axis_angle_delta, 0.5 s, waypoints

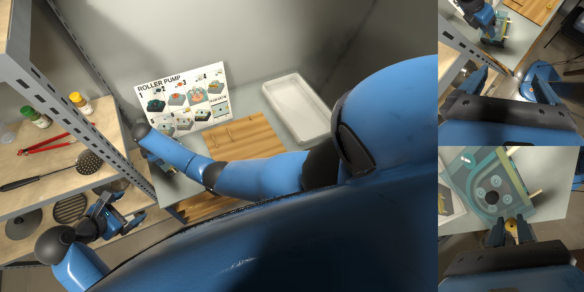R 530 25 100, 0 0 -100, -100 9 0, 26. L 335 154 256, 32 -48 -82, -92 -36 -15, 94. Camera 85 -32 912, 41 -22 -88, -48 -88 0

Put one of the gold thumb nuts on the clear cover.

right position: -0.4 0.5 -0.1; rotation: 0.00 0.00 -1.00 62.9; gripper: 0.0
left position: 0.1 0.1 0.0
